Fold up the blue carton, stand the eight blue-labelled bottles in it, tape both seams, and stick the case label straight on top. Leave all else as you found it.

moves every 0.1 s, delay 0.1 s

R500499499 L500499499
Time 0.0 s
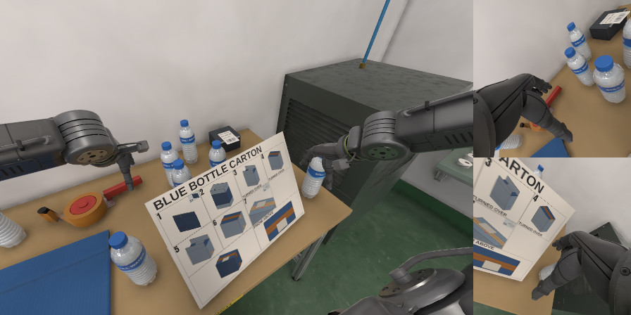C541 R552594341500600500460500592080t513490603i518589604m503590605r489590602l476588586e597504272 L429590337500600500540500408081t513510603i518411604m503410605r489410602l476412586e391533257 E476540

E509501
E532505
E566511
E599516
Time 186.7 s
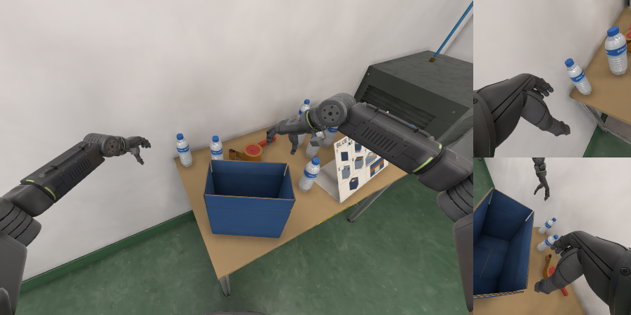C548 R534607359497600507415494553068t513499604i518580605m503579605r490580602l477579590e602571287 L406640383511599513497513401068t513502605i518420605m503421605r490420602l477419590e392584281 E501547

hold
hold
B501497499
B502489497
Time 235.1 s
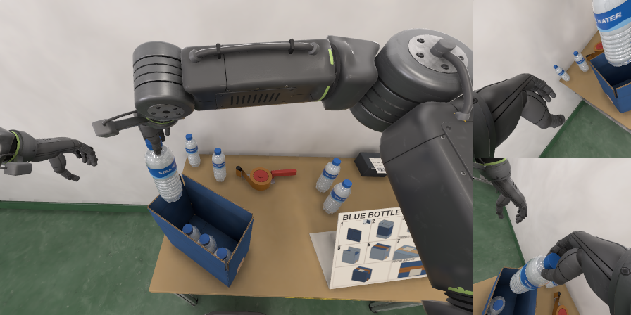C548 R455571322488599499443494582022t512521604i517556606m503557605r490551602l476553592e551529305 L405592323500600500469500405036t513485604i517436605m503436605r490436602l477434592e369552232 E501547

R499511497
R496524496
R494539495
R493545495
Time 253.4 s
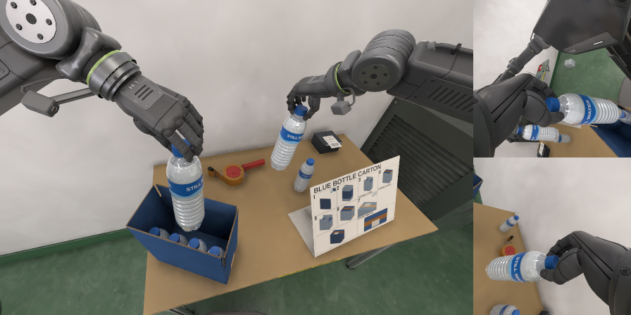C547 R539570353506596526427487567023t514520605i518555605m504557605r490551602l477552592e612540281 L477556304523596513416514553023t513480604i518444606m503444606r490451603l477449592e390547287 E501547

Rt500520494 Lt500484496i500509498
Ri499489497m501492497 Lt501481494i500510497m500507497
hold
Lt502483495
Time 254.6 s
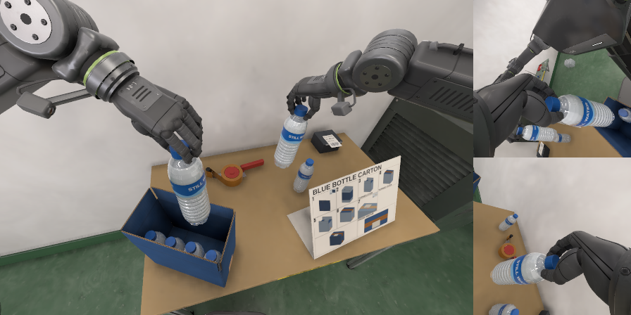C548 R538571352506597525427487567023t512520604i518555605m504557605r490551602l477552592e611539278 L476556302523597512416513553023t513479604i518444605m504444606r490451603l477449592e387547284 E501547

hold
Lt501484496
L500498498i499509497m500507497
hold
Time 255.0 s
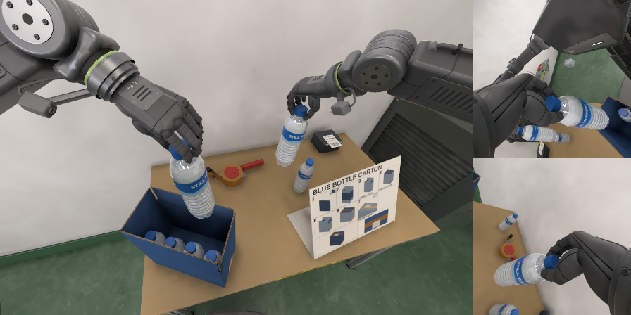C548 R538571352506597525427487567023t512520604i518555605m504557605r490551602l477552592e610539277 L476556302523597512416513552023t513480604i518444605m504444606r490451603l477449592e387547283 E501547

R499497495 L499509496
R499497494501501500500 L498525495t501482495i499510497m501508497
L498537496t501481494
R500497496 L498540496t501480494i499511497
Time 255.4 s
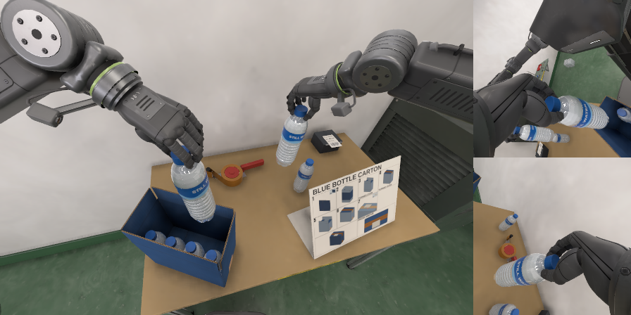C548 R538571351506597526428487568023t512520604i518555605m504557605r490551602l477552592e610539278 L476561302523597512416513552023t513480604i518444605m504444605r490451603l477449592e386548283 E501547

Rt502518495 L499530497m500508497
hold
R500498497 L500505497
hold
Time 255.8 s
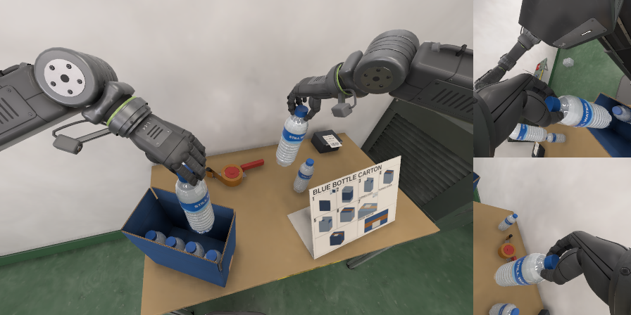C548 R538571351506596526428487568023t513520604i518555605m504557605r490551602l477552592e611539277 L476571302523597512416513552023t513479604i518444605m503444606r490451603l477449592e384553281 E501547

Lt501482495
hold
hold
hold
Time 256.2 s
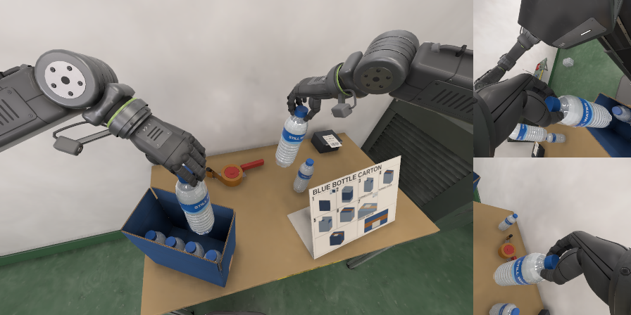C548 R538571351506596526428487568023t513520604i518555605m504557605r490551602l477552592e611539277 L476571301523597512416513552023t513479604i517444605m503444606r490451603l477449592e384553281 E501547

hold
Lt501483495i499510497
hold
hold
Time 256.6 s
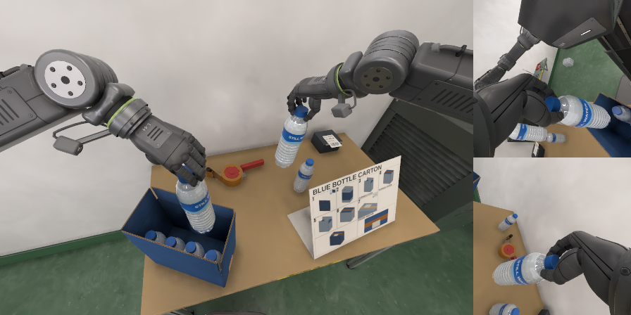C548 R538571351506596526428487568023t513520604i518555605m504557605r490551602l477552592e611539277 L476571301523597512416513552023t513479604i517444605m503444606r490451603l477449592e384553281 E501547

hold
hold
hold
hold
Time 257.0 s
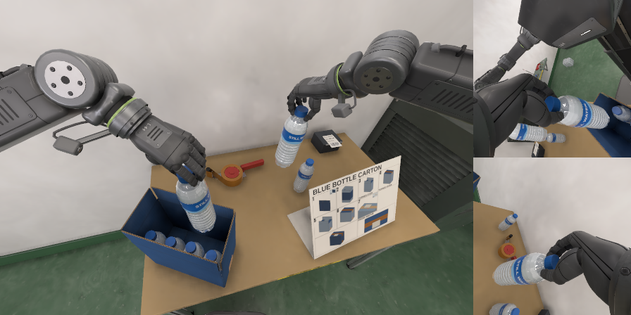C548 R538571351506596526428487568023t513520604i518555605m504557605r490551602l477552592e611539277 L476571301523597512416513552023t513479604i517444605m503444606r490451603l477449592e384553281 E501547

hold
hold
hold
hold
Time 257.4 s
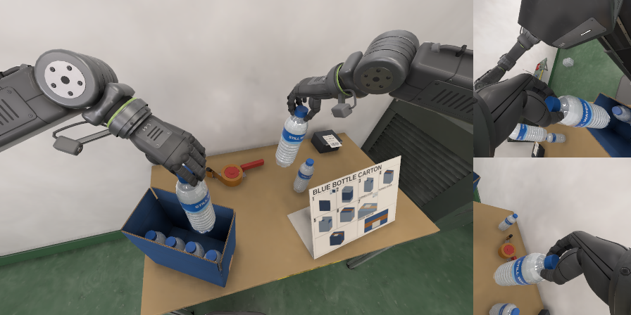C548 R538571351506596526428487568023t513520604i518555605m504557605r490551602l477552592e611539277 L476571301523597512416513552023t513479604i517444605m503444606r490451603l477449592e384553281 E501547

hold
hold
hold
hold
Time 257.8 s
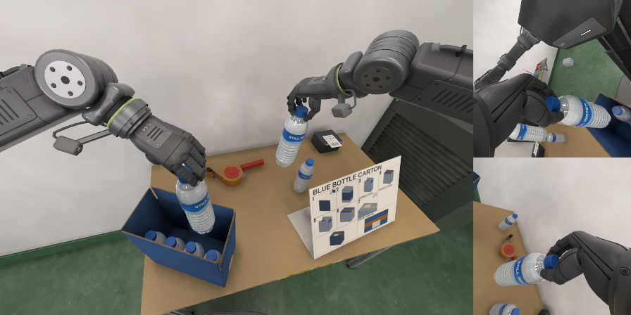C548 R538571351506596526428487568023t513520604i518555605m504557605r490551602l477552592e611539277 L476571301523597512416513552023t513479604i517444605m503444606r490451603l477449592e384553281 E501547

hold
Lt499483495
hold
hold
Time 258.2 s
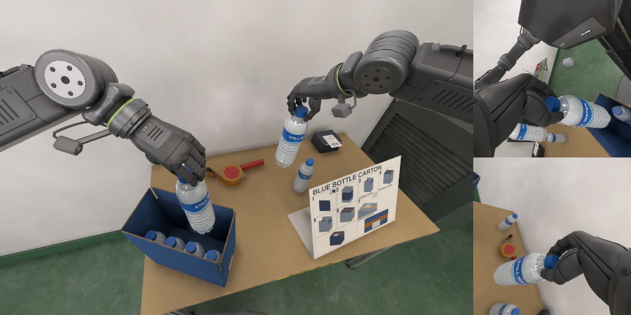C548 R538571351506596526428487568023t513520604i518555605m504557605r490551602l477552592e611539277 L476571301523597512416513552023t513479604i517444605m503444606r490451603l477449592e384553281 E501547

hold
hold
hold
hold
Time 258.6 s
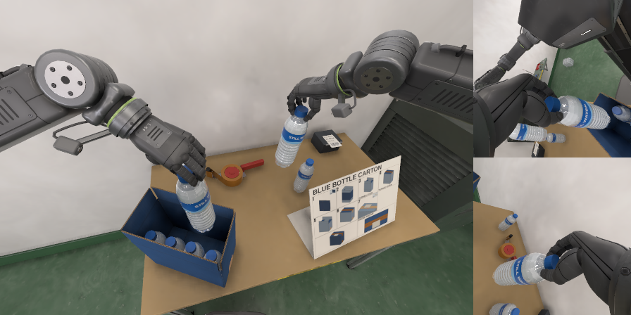C548 R538571351506596526428487568023t513520604i518555605m504557605r490551602l477552592e611539277 L476571301523597512416513552023t512480604i517444605m503444606r490451603l477449592e384553281 E501547

hold
hold
hold
hold
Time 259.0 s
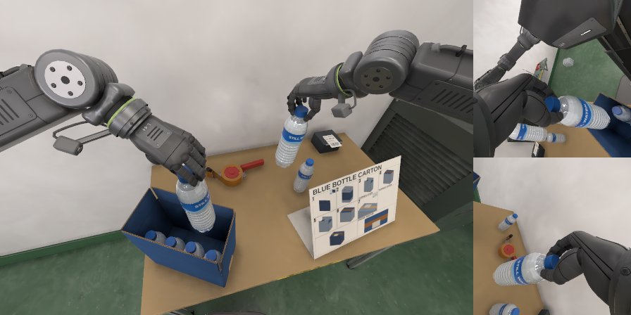C548 R538571351506596526428487568023t513520604i518555605m504557605r490551602l477552592e611539277 L476571301523597512416513552023t512480604i517444605m503444606r490451603l477449592e384553281 E501547

L506508506
L511519512e508507511
L512533513e508510510
L509543509
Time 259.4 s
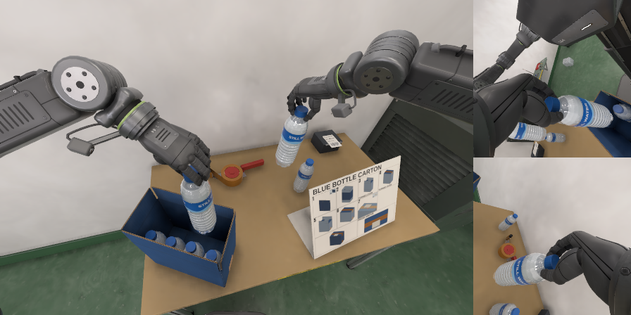C548 R538571351506596526428487568023t513520604i518555605m504557605r490551602l477552592e611539277 L478575304523597512416513553023t512480604i517444605m503444606r490451603l477449592e385554282 E501547

L508548506
L509550505t502483495
L510550505
L510551504
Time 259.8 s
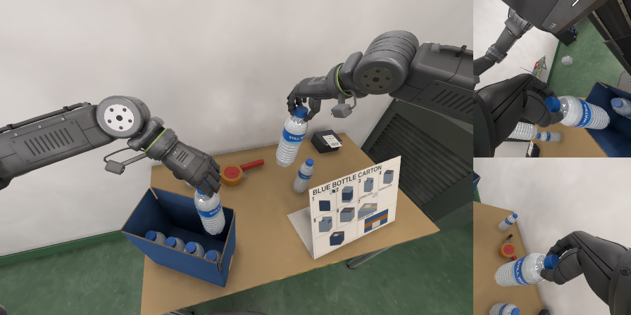C548 R538571351506596526428487568023t513520604i518555605m504557605r490551602l477552592e611539277 L481591307523597512416514552023t513480604i517444605m503444606r490451603l477449592e387560284 E501547

L508555501
L505557498e505522500
L503559495
L502560493
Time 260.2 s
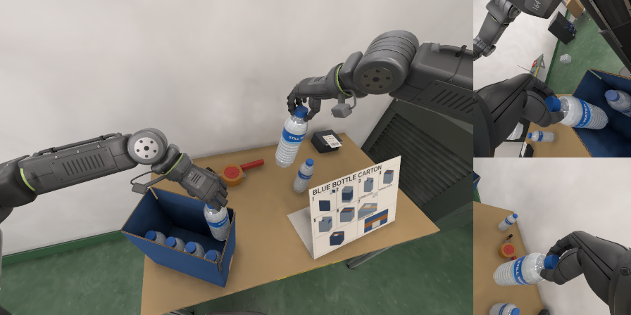C548 R538571351506596526428487568023t513520604i518555605m504557605r490551602l477552592e611539277 L484610308523597512416514552023t513480604i517444605m503445606r490451603l477449592e389568285 E501547

L501562494t500482495i500510497
L501563494
L501562495e509527497
L501558495e510524498
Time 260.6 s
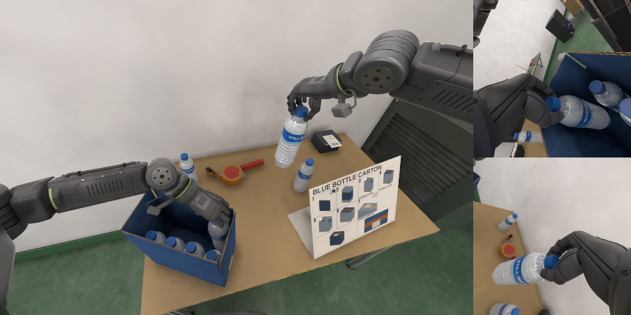C548 R538571351506596526428487568023t513520604i518555605m504557605r490551602l477552592e611539277 L484631307523597512416514552023t513480604i518444605m503444606r490451603l477449592e391577284 E501547

L500546496e509519499
L500534497e507515499
L499524498e506511499
L500519498e505509500
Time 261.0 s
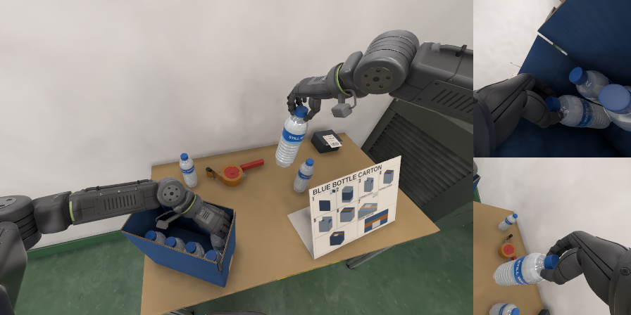C548 R538571351506596526428487568023t513520604i518555605m504557605r490551602l477552592e611539277 L485647306523597512416514553023t513480604i518444605m503445606r490451603l477449592e394584283 E501547

L500511498
hold
L501500498
L501500498
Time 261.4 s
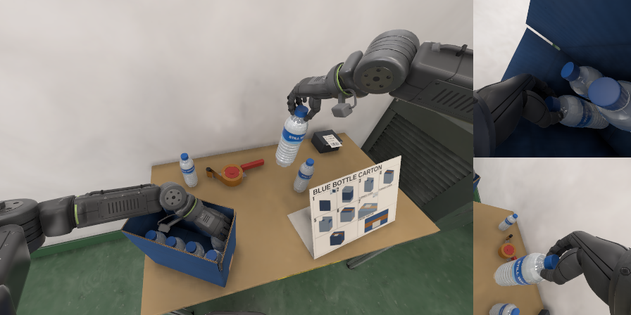C548 R538570351506596526428487568023t513520604i518555605m504557605r490551602l477552592e611539277 L485650306524596512416514553022t513479604i518444605m503445606r490451603l477449592e395586283 E501547

hold
hold
hold
hold
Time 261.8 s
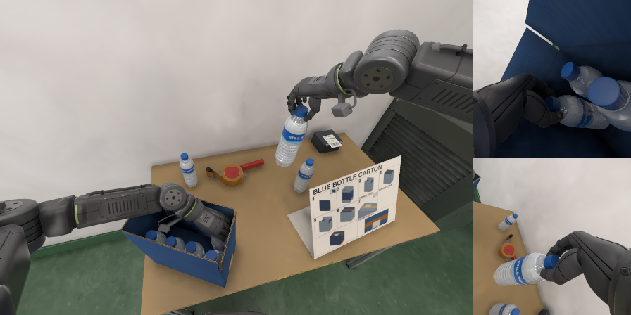C548 R538570351506596526428487568023t513520604i518555605m504557605r490551602l477552592e611539277 L485651306524596512416514552022t513479604i518444605m503445606r490451603l477449592e395586283 E501547

hold
L501501498t500491498i500505499m500504498
L501502498t500501500i500500501m500501500
Li500499500m500499500r500499500l500499500
Lt500501500i500498500m500498500r500498500l500498500
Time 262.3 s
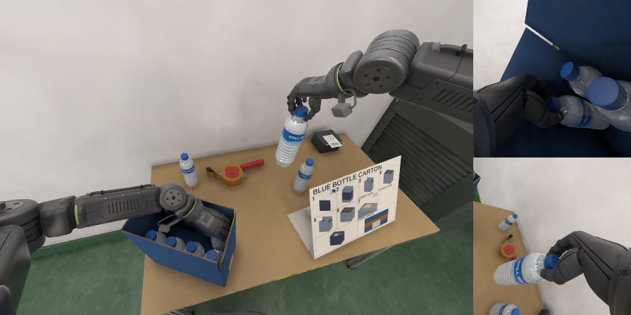C548 R538570351506596526428487568023t513520604i518555605m504557605r490551602l477552592e611539277 L485651306524596512416514553025t512481604i518443606m503444606r490451603l477449592e395587283 E501547

L501501499t500501500m500497500r500497500l500497500
L501500499t500502500i500497500m500496500r500496500l500496500
L502494498t500505500i500493500m500491500r500491500l500491500
L502487498t500505500i499493499m500490499r500491500l500490500
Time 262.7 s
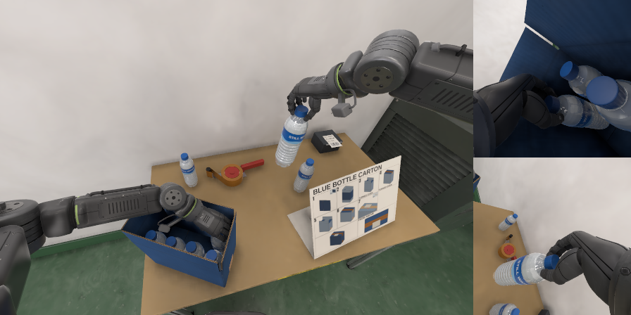C548 R538571351506596526428487568023t513520604i518555605m504557605r490551602l477552592e611539277 L485651307524596512416514552029t512483604i518440606m503443606r490447603l477445592e395587282 E501547

L502476498t500502500i500497500m500489499r500491500l500491500
L501467497m500490499
L498458495t500499500
L495451493
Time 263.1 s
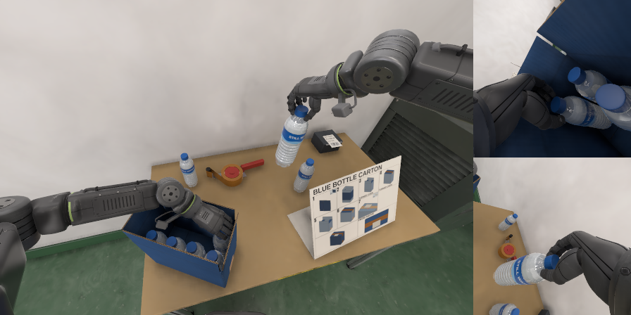C548 R538570351506596526428487568023t513520604i518555605m504557605r490551602l477552592e611539277 L484644306523596512416514553038t512486604i518435606m504435605r490437603l477435592e394584282 E501547

L492445492e485472497
R498498498 L490441492500499501500t500499500m500500501
R492498495500498500500 L484438493499496501500m500503501
R483498491500496500500 L477439494498491500500m500505501
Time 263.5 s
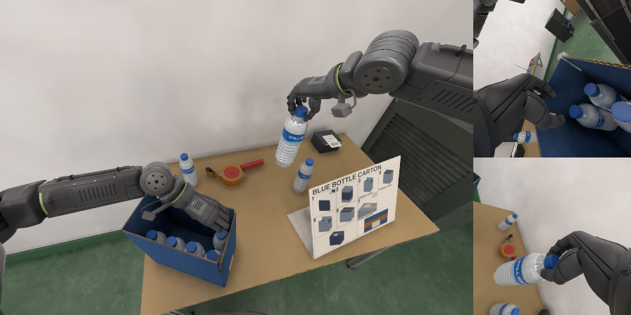C548 R538571351506596526428487568023t513520604i518555605m504557605r490551602l477552592e611539277 L482626304523597513415513552039t512485604i518436606m504431605r490436603l477434592e388576282 E501547

R466497484500493500500 L464451497497481500500m500504500
R451497478500490500500 L452466500495473500500
R440498474500487500500e475491524 L444477503494467501500
R436498472500486500500e471490526 L440482504494464501500
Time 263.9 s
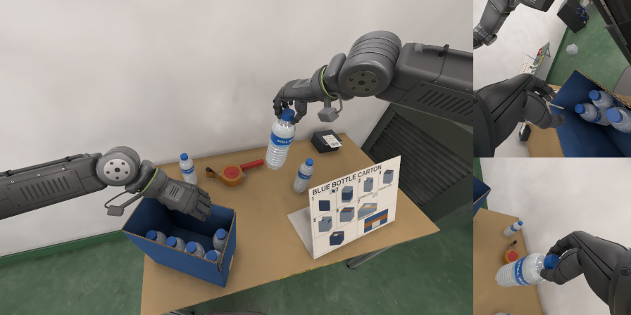C548 R527571346504597526422487562023t513520604i518555605m504557605r490551602l477552592e608538281 L470611304519597514406514532036t512485604i518436606m504436605r490436603l477434592e379567271 E501547

R435498472500486500500e468491527 L440484505494463501500
R436498471500486501500e465492527 L441485505494463501500
R437498472500486501500e462491526 L442485505494464501500
R438498472500485501500e459491525 L442485505494464501500
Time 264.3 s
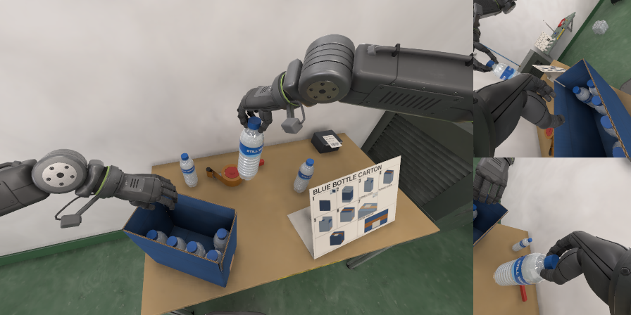C548 R506571338500597526413487549023t513520604i518555605m504557605r490551602l477552592e598535289 L450606307512598514402514490036t512485604i518436606m504436605r490436603l477434592e371558251 E501547

R437498472500485501500e456492524 L442485505494464501500
R437498471500486500500 L442485505494463501500
R437499471500486500500 L442485506494463501500
R437498471500486501500 L442485506494463501500
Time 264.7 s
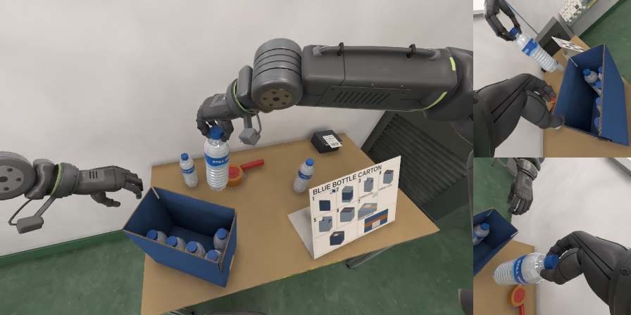C548 R484571329496597525407488534023t513520604i518555605m504557605r490551602l477552592e584532298 L431601309506599511414511450036t512485604i518436606m504436605r490436603l477434592e369551233 E501547

R438498472500486501500 L443484505494464501500e504491470
R438498472500486501500 L443484505495464501500
R439498472501486501500e444498509 L443484505495464501500
R440498473501486501500e445499506 L444485505495465502500
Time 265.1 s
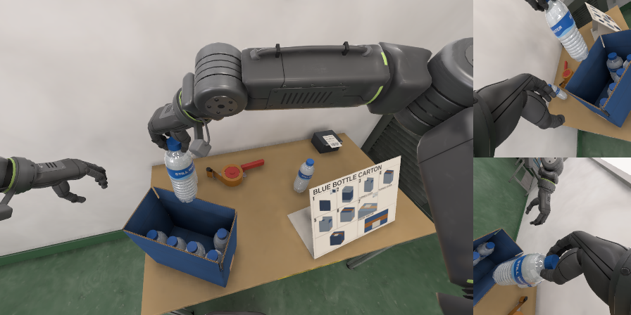C548 R463571320493597524402488518023t513520604i518555605m504557605r490551602l477552592e567531304 L411596311503600506442506419036t512485604i518436606m504436605r490436603l477434592e371548222 E501547

R447497476501488501500e450500503 L451487505495469502500
R457497480500490501500e459502501 L460489504496474501500
R473498487 L475492502497483501500
R488498493
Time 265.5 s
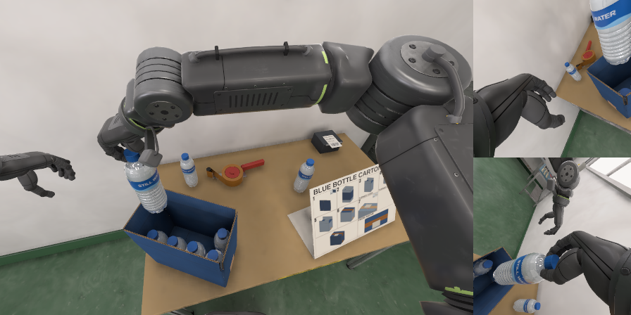C548 R446571313489597523401488505023t513520604i518555605m504557605r490551602l477552592e551531305 L395593313501600501473501404036t512485604i518436606m504436605r490436603l477434592e372546218 E501547

hold
hold
hold
hold
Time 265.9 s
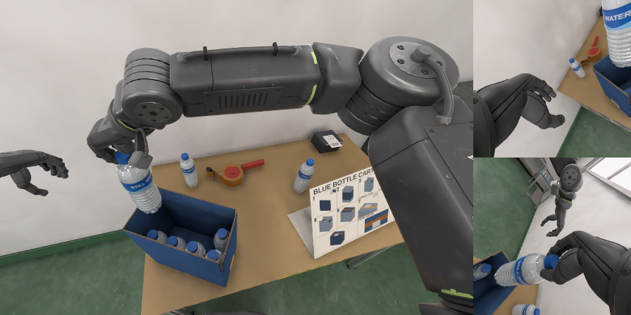C548 R444570312488597523401487504023t513520604i518555605m504557605r490551602l477552592e547531305 L393592313500600500478500402036t512485604i518436606m504436605r490436603l477434592e372545218 E501547

hold
hold
L502499499
L502499500
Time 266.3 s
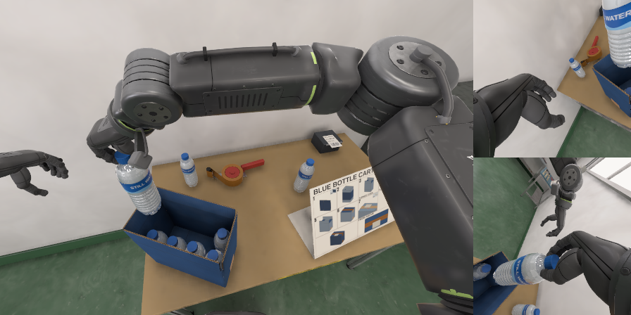C548 R444571312488597523401487504023t513520604i518555605m504557605r490551602l477552592e547531305 L393592313500600500478500403036t512485604i518436606m504436605r490436603l477434592e372545218 E501547

hold
hold
hold
hold
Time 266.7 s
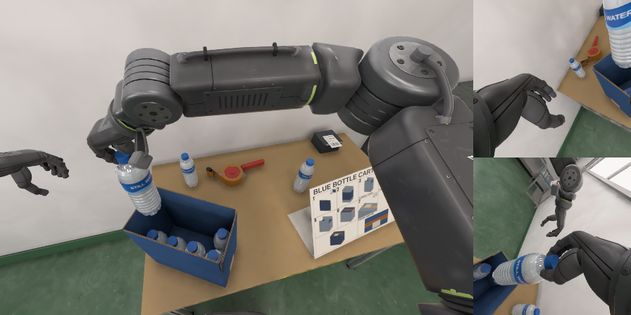C548 R444571312488597523401487504023t513520604i518555605m504557605r490551602l477552592e547531305 L393592314500600500478500403036t512485604i518436606m504436605r490436603l477434592e372545218 E501547

hold
hold
R502509506
R501521512
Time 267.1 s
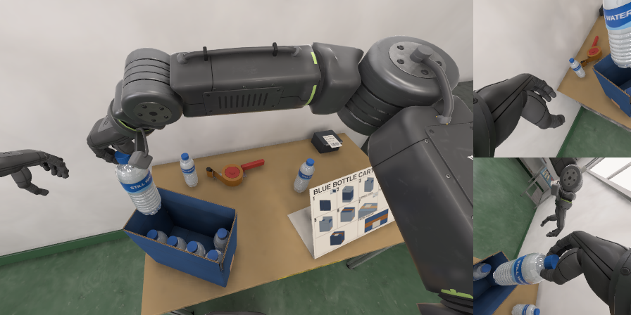C548 R444571313488597523401487504023t513520604i518555605m504557605r490551602l477552592e547531305 L393592314500600500478500403036t512485604i518436606m504436605r490436603l477434592e372545218 E501547

R500536514
R499545511
R499550509e495526505
R498550509e493526504
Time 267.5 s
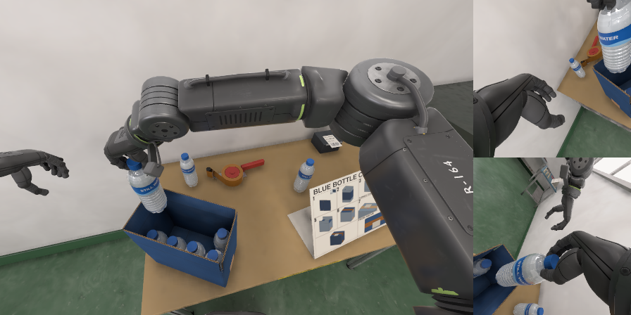C548 R443583317488597523401487504023t513520604i518555605m504557605r490551602l477552592e547538307 L393592314500600500478500403036t512485604i518436606m504436605r490436603l477434592e372545218 E501547

R497550510e492534504
R497551509e493546504
R497554505e496562501
R497557501e496572496
